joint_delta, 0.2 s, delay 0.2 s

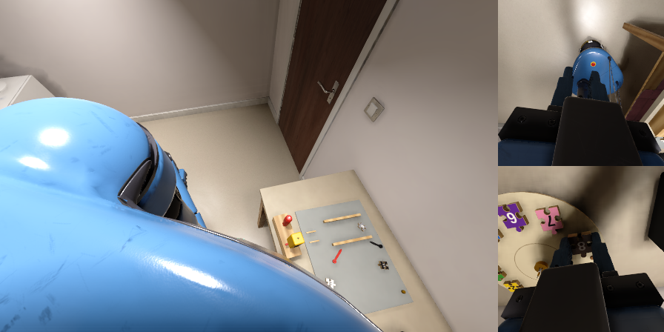R joints 96 28 49 0 -77 131, 27 -718 68, 0 0 -100, 73 68 0, 32. L joints 61 -8 122 0 -113 -22, 219 471 205, 0 0 -100, 64 -77 0, 26. Torso joints 837. Base. Camera 88 35 948, 45 27 -85, 52 -86 0

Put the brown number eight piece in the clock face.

R501526423500551503490 L500500501500500500500 B500500500
